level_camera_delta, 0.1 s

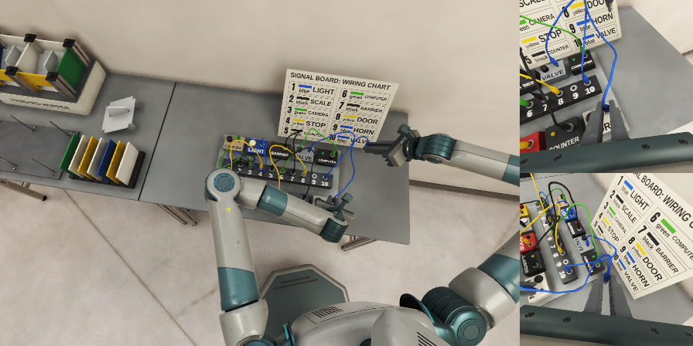R 394 952 453, -41 82 40, 69 0 72, 12. L 272 1058 284, 24 81 54, 91 0 -41, 13. Base. Camera 1157, 0 94 35, 100 0 0

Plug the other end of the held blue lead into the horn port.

R499500507500500500488 L498500507500500500487 B496500500
